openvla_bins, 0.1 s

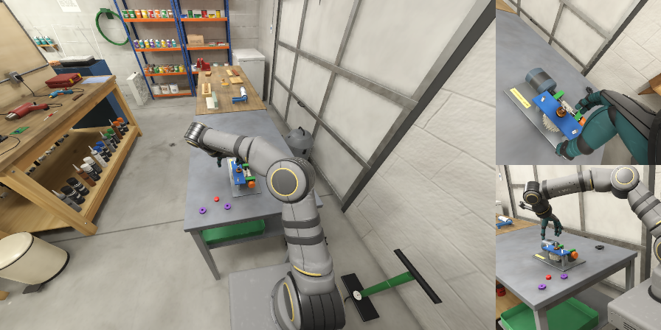R -79 -5 689, -12 61 78, 95 -16 27, 63, tips 13 1 104, 20 77 105, 6 77 105. Base. Camera 627, 0 -72 -69

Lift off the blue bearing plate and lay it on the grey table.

133 128 137 121 135 128 198 128 128 128 128 128 128 128 128 128 128 128 128
